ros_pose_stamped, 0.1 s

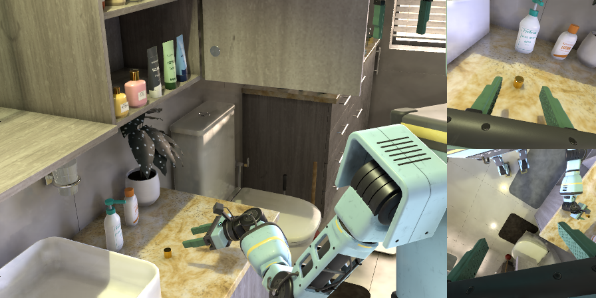R 298 24 1470, 0 0 -100, 0 100 0, 110. L 552 471 865, 57 73 -37, 79 -62 1, 60. Camera -615 802 1690, 85 -32 -41, -36 -93 -2
right_pose: {position: {x: 0.2979, y: 0.0242, z: 1.4704}, orientation: {x: 0.001, y: 1.000, z: 0.001, w: 0.000}}
right_gripper: {position: 0.1100}
left_pose: {position: {x: 0.5524, y: 0.4706, z: 0.8653}, orientation: {x: -0.744, y: -0.366, z: -0.505, w: 0.241}}
left_gripper: {position: 0.0596}

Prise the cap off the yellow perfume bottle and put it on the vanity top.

right_pose: {position: {x: 0.2982, y: 0.0243, z: 1.4702}, orientation: {x: 0.001, y: 1.000, z: 0.001, w: 0.000}}
left_pose: {position: {x: 0.5505, y: 0.4679, z: 0.8694}, orientation: {x: -0.743, y: -0.367, z: -0.505, w: 0.242}}
